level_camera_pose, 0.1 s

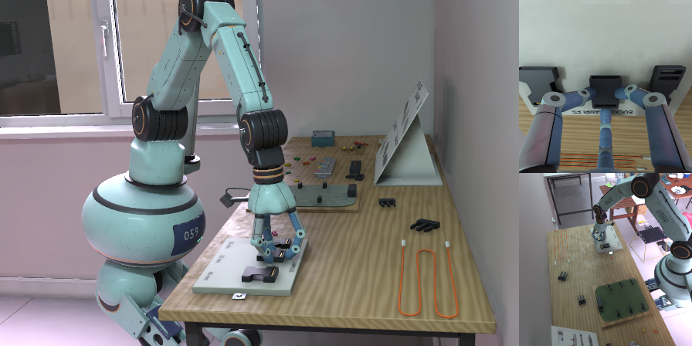R 10 453 1207, 5 100 -2, 65 -2 76, 31, tips 0 -23 145, 20 12 146, -21 12 145. Base. Camera 482, -1 23 97, 100 5 0
R502613552505600498565498576031t500500500i500500500m500500500 B500500500

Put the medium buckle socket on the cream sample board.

R502613552505600498565498576064t500481501i516510501m484509501
